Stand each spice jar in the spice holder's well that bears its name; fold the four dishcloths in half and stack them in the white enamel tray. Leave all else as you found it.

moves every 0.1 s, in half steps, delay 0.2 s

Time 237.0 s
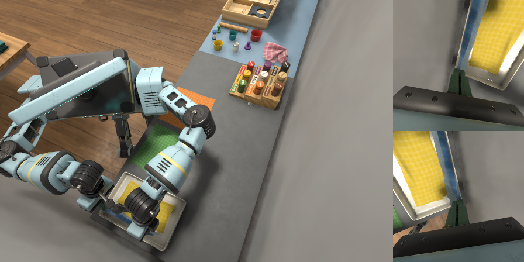C563 R402692265485593466462463415002e335648299 L446692245485593466539537584002e495644329

R500532500496500502500e498504499 L501532498496500502500
R504530505496500502500e503504500 L504530505496500502500
R508526513 L508528513
R508528519499500502500 L511528518497500500500
R509526522 L510524523497500500500
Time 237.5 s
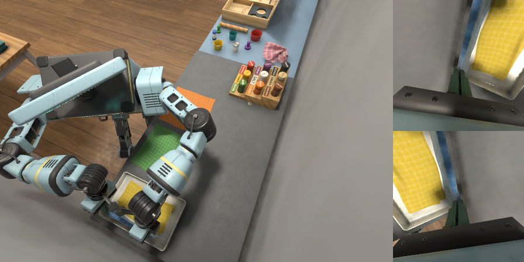C563 R402699263483591462462459417002e335650299 L445699243483591463538541583002e496647329

R510524523497500500500 L509522524
R511522526497500500500 L511522526497500500500
R511522526 L512522524
R511522526498500503500 L512522524499500502500
R512520524496500502500 L512522524498500503500
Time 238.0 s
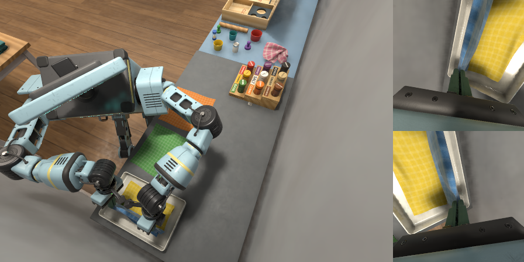C563 R404706269482590461462457418002e337653298 L448706249482590461538543582002e502649334

R512522524496500502500 L513522525e524518521
R511522526 L511520526497500500500
R511522526499500502500 L510520523497500500500
R509522524 L512522524
R510524523497500500500 L511524526499500502500
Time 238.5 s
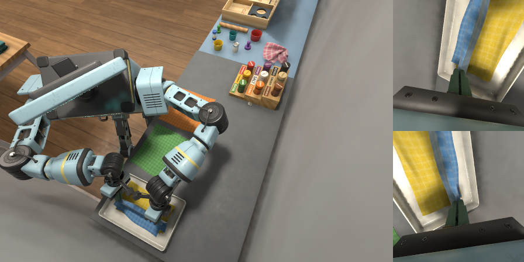C563 R407712276481589458463454419002e341656299 L451712256481589459537545581002e508652339

R512524524 L512524524496500502500
R512524524497500500500 L512524524
R510522523e519506504 L510522523
R510522523499500502500e521504506 L510524523499502502500
R510522523499500502500 L510526523497500500500
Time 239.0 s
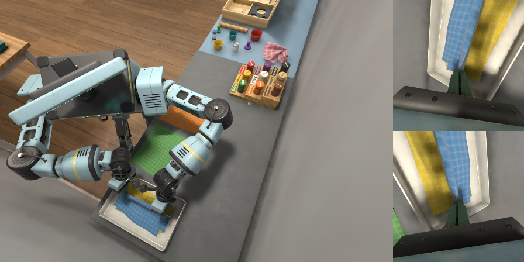C563 R411719283480588456464452420002e346659300 L454719263480588456536548580002e514656346

R512526524499500502500 L512526524497500500500
R510524523497500500500 L511524521
R508518516497500500500 L508520516499500502500
R504512511 L504512511
R502506504
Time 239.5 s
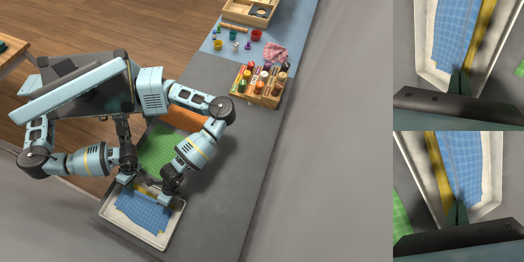C563 R413725289480587455464450421002e350662301 L457726269479587455536549579002e518659351

L500502503
hold
hold
R500498500499500502514 L500498500500500500514
R500498500499500502512 L500498500500500500512
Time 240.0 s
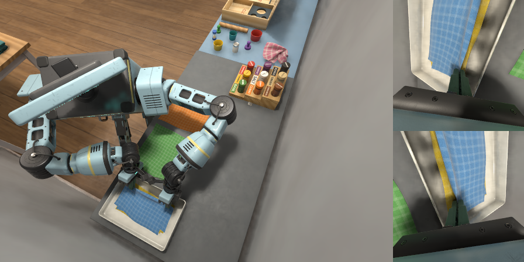C563 R414726290479587455464450421002e351662301 L458727270479587455536550579002e518660352

R500496500500500500500 L500496500
R500496500 L500496500
R500494503 L500494500
R502492504 L502492501
R504490505 L502488504
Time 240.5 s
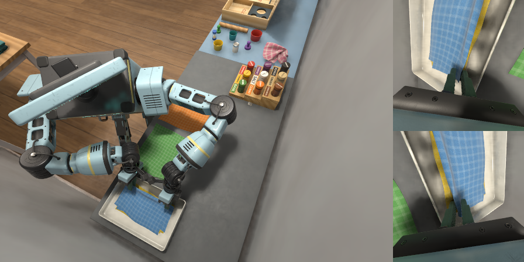C563 R414726290479587454464450421014e351662301 L458726270479587455536550579014e518659352

R504486505e500502500 L502484507
R504480508 L504480508e508504513
R503476510500500500505 L503478510500500500505e506504512
R504466511501500498500e500496500 L504468511501500498500
R504456508504500498504 L506456509504500498504
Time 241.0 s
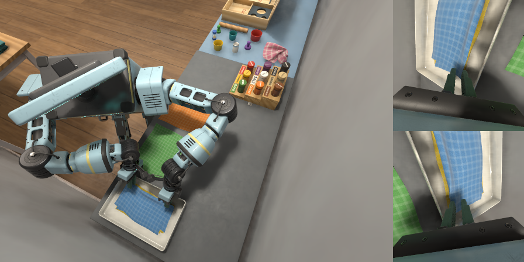C563 R415721292479587454464450421019e351661302 L458721272479587455536550579019e520659355

R499456502508500496500e489476502 L502454501508500496500
R495456494512500494507e480458500 L496458492512500494507
R492456487515500494500e474464498 L492458487516500492500
R494460485516500492503 L494460485516500492503
R496470489514500495500 L494470491514500495500
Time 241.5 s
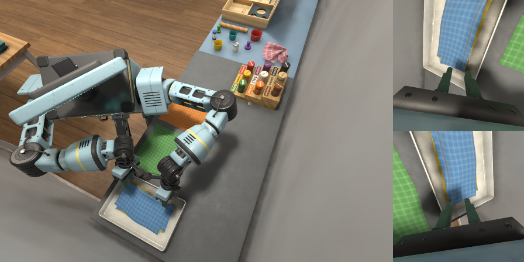C563 R414709292483591462463458417030e347654301 L458709272483591462538541583030e517652352

R498478493510500497500 L496476492508500496500
R500490497 L498490496
hold
R500500500 L500500500
hold
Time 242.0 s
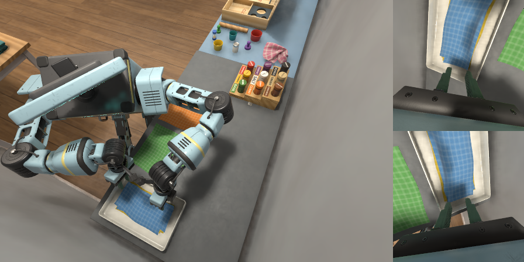C563 R414704290486594469462466414033e345653301 L458704270486594469539534585033e513649348

hold
B493502500
B482506500
B469510500
B457513500
B448515500
B443517500
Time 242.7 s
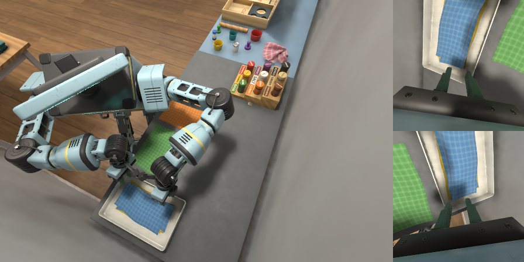C563 R415704297486594469461466414033e346653308 L459705277486594469539534586033e515649355

B441518501
B441518501
B444517500
B451515500
B462512500
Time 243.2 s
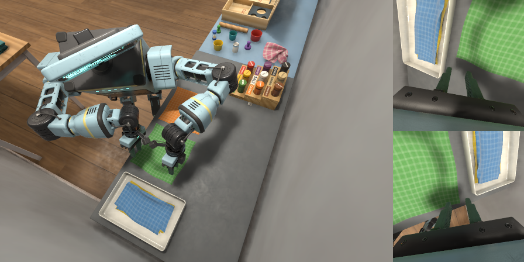C563 R422704329486594469462466414033e353653339 L466704309486594469539534585033e521649386

B473508500
B486504500
hold
hold
hold
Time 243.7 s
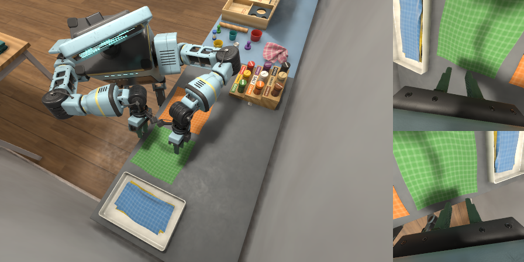C563 R426704349486594468462465414033e357653358 L470704329486594468539535585033e525649406

hold
hold
hold
hold
R500506500504502498505 L500508497504502498505
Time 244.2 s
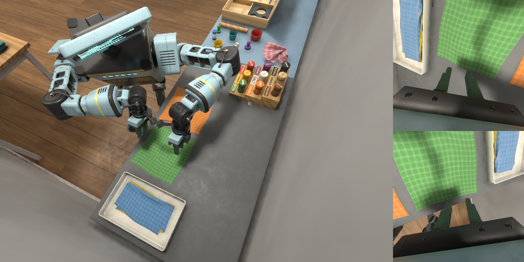C563 R426704348486594469462466414033e356653358 L470704328486594469539534585033e525649405

R502514501509502494504 L500514497511502496504
R501522498516504492500 L499522494515502494500
R501528498519504492500 L499528492519504492500
R503530500520504490500 L499530492521506489500
R503530500520504490503 L498530493521504489503
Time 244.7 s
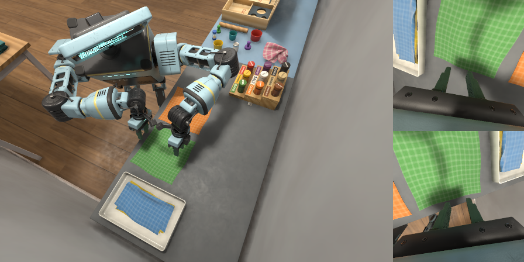C563 R426707348489597477458475413037e354658356 L469708327489597477541526587037e521648400

R500532500520506490500 L496534495520504490500
R500536500518506489500 L496536495517504491500
R497542500514504491500 L495542496513504492500
R496544502512502494504 L494544498510502493504
R495538504 L494536501508500496500
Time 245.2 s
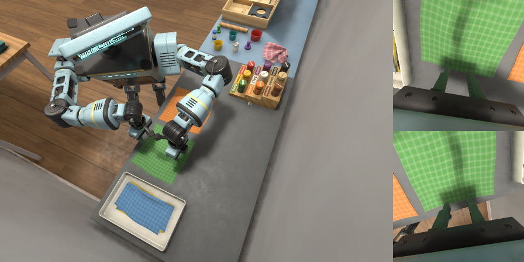C563 R426716348497600495453495412040e350667354 L469717325498600495547505588040e513649390

R496526502504500498500 L494524501
R497512500 L497512500
hold
hold
hold
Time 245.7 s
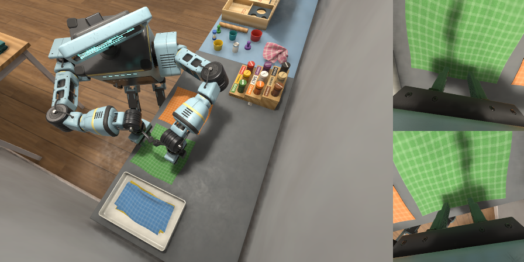C563 R425724348500600500453500412044e348672353 L467724325500600500547500588044e510651387

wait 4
R500506500 L502506497501502498500
R501514498500502500500e500500500 L504514495
R502524497 L505524494500502500500
R502528497 L506528492
R503524500 L504524495
R500514500 L501516498
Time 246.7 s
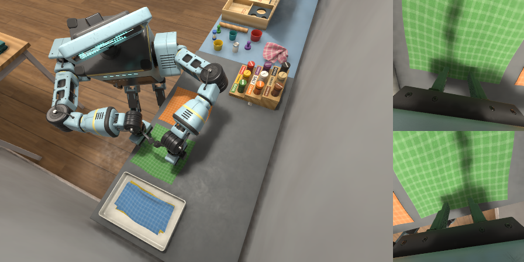C563 R425727348500600500452500412044e348673353 L468728324500600500548500588044e510654386

R500508500
L500502500
R500500500
hold
hold
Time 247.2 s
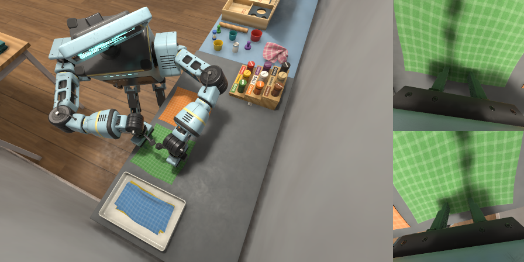C563 R426730347500600500452500412044e349675353 L469731323500600500548500588044e510655385

R500504500 L500504500
R500506500 L500506500
R500508500 L500508500
R500508500 L500508500
R500508500
R500510500
L500510500
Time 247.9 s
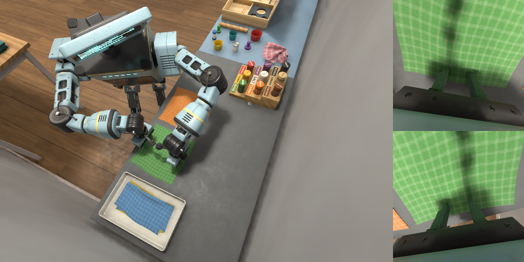C563 R426731348500600500452500412044e349675353 L469731323500600500548500588044e510655385

R500508500
L500508500
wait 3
R500506500
hold
hold
R500508500
hold
R500508500500500500490 L500508500500500500490
hold
hold
L500508500502500501500
R498506499500500500490 L500508500502500501490
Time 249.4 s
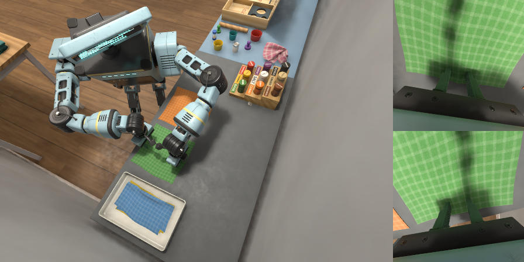C563 R426731348500600500452500412035e349675353 L469731323501600500548500588034e510655385

R498508499 L500508500500500500490
L500510500
hold
R500508500502500501490 L500508500502500501490
R500508500502500501490 L500508500502500501490
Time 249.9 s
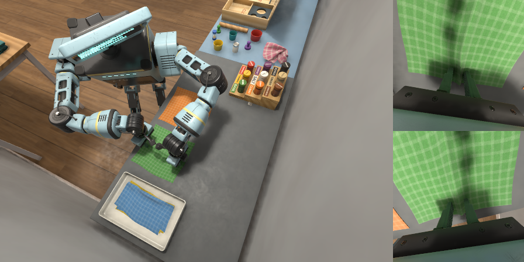C563 R426731348500600500452500412026e348675353 L469731323501600499548500588025e510655385

hold
hold
R498508499500500500492 L500508500500500500492
hold
L500510500
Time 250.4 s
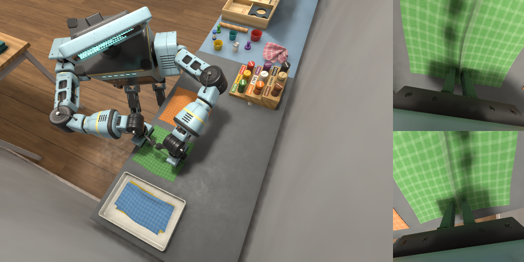C563 R426731348500600500452500412011e349675353 L469731323500600500548500588008e510655385

hold
R500508500500500500495 L500508500
hold
hold
hold
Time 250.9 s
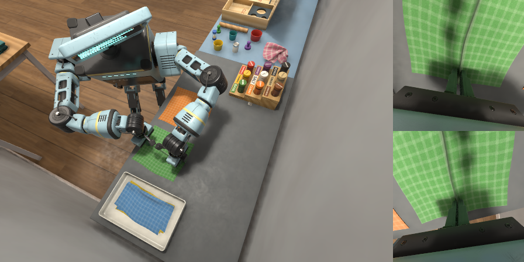C563 R425731347500600500452500412002e348675353 L469731323500600500548500588008e510655385

hold
R500506500
hold
R500508500 L500510500
hold
L500508500
hold
hold
hold
hold
hold
L500510500
hold
L500508500
hold
hold
hold
hold
hold
L500510500
hold
L500508500
hold
hold
hold
hold
L500510500
hold
L500508500
hold
hold
hold
hold
L500510500
hold
hold
L500508500
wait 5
L500510500
hold
hold
L500508500
hold
hold
R500506500
hold
L500506500
R500504500
hold
L500504500
hold
R500502500 L500504500502500501495
hold
hold
hold
hold
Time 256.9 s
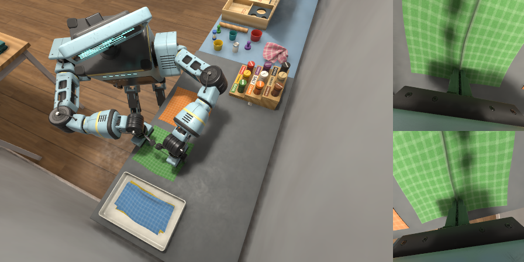C563 R425731348500600500452500412002e348675353 L469731324500600500548500588002e510655385

hold
R500494500 L500494500
R500482500 L500484500500502500500
R500468500500502500500 L500470500
R502460501 L500460500
R500458500 L500454500500502500500
R500458500 L500456500
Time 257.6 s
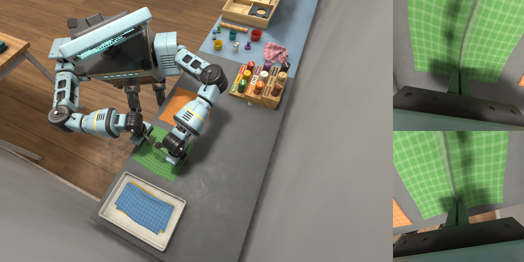C563 R425726348500600500451500413002e348674353 L469727324500600500549500587002e510653386

R500456500500502500500 L501456498
R501456498 L500456500
R501456498e503470502 L500456500
R500456500 L500458500
R500456500 L500458500
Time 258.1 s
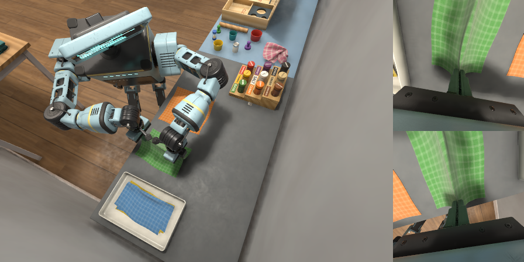C563 R426713347500600500450500413002e349666354 L469713324500600500549500587002e510647388

R500458500 L500458500
R500458497499498502500 L500458497499500502500
R498458493495498504500 L498458496495498504500
R494460488491496506500 L495460494491496506500
R491460483487494508500 L494458491488494506500
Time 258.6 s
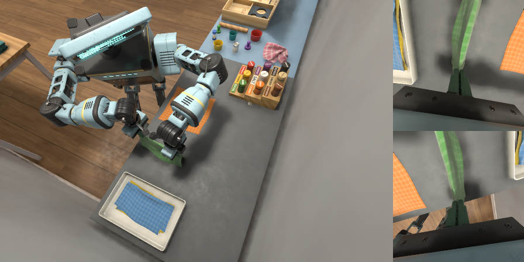C563 R425702347499600498451498413002e350659355 L468702323499600499549502587002e509642390

R487460480486494509500e506460509 L493460490487494508500
R487462478484492508500e499450512 L493460490483492509500
R488462476481492508500e499446514 L494462488481492508500
R487462478483492509500e499454514 L494462488483492509500
R491470483487494508500 L494470491487494508500
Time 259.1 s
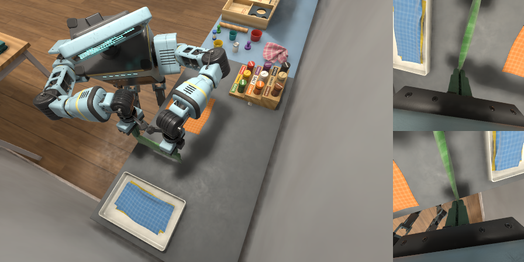C563 R422691341492598484458482411002e350648357 L467691320492598484543517589002e512639394

R494482488492496504500 L496482495492496504500
R498490493494498501500
R498496499497500500500 L500498500497500500500
R500500500 L500500500
hold
